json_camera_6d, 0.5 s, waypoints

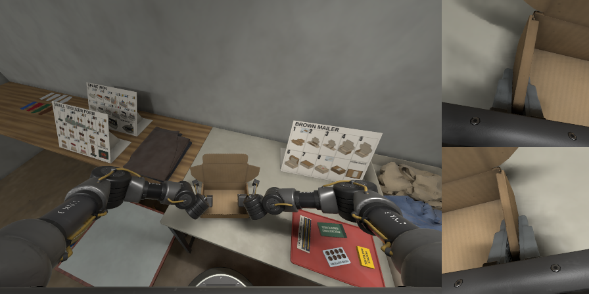R 131 250 835, 1 11 99, 100 1 -1, 10. L -93 259 844, -1 15 99, 100 0 1, 9. Base. Head 0 48. Camera 1621, 0 -67 -74
{"right": {"position": [0.131, 0.250, 0.835], "rotation": [0.013, -0.994, 0.111, 1.000, 0.012, -0.007], "gripper": 0.010}, "left": {"position": [-0.093, 0.259, 0.844], "rotation": [0.002, -0.989, 0.147, 1.000, 0.003, 0.007], "gripper": 0.009}, "base": [0.000, 0.000, 0.000], "head": [0.000, 0.837]}

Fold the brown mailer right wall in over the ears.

{"right": {"position": [0.132, 0.267, 0.855], "rotation": [0.012, -0.993, 0.121, 1.000, 0.011, -0.009], "gripper": 0.008}, "left": {"position": [-0.093, 0.262, 0.850], "rotation": [0.005, -0.993, 0.121, 1.000, 0.005, 0.000], "gripper": 0.008}, "base": [0.000, 0.000, -0.001], "head": [0.000, 0.837]}
